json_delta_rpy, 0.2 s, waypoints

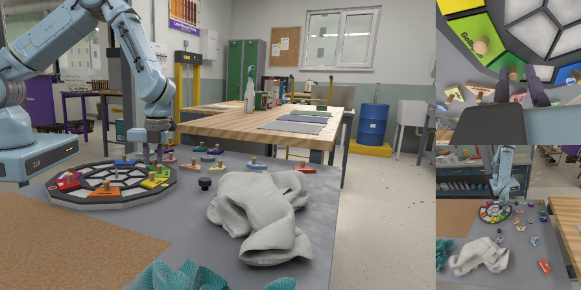R 555 -87 44, 0 0 -100, -100 4 0, 25. Base. Camera 734 -825 268, -2 97 -23, 100 3 3

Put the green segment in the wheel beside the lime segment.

{"arm": {"position": {"x": 0.9, "y": 0.3, "z": 1.0}, "rotation": {"roll": 0.1, "pitch": 0.0, "yaw": 0.0}}}
